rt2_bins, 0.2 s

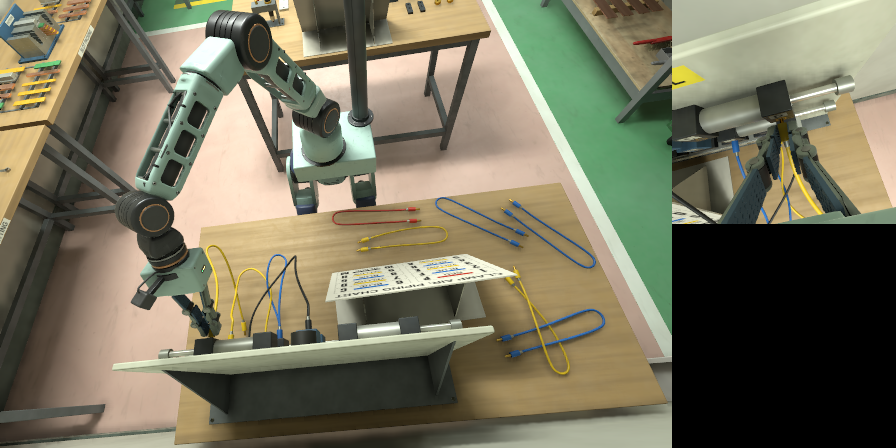R 600 -256 308, 49 1 -87, 1 -100 -1, 13. Base. Camera 737 75 967, -46 -6 -89, 8 99 -11

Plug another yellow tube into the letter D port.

0 137 128 129 128 128 128 255 128 128 128
